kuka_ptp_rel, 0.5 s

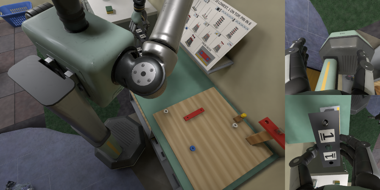R joints 117 -6 -110 84 -70 29 31, 488 83 1154, 0 0 -100, -86 51 0, 49, tips 0 -43 144, 23 24 147, 0 23 147, -23 24 147. L joints -1 25 -106 24 0 10 -90, -23 363 470, -17 -12 -98, 96 -25 -13, 126, tips 0 76 145, 23 -74 147, 0 -74 147, -23 -74 147. Torso joints 858. Base. Camera -147 -371 1701, 43 28 -86, 57 -82 2

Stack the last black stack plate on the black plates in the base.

R: PTP_REL {A1 -5.77, A2 -0.85, A3 -3.19, A4 0.19, A5 3.55, A6 -5.54, A7 1.26}
R: GRIP(33.9)
L: PTP_REL {A1 0.06, A2 0.16, A3 -0.01, A4 0.36, A5 -0.01, A6 -0.18, A7 -0.01}
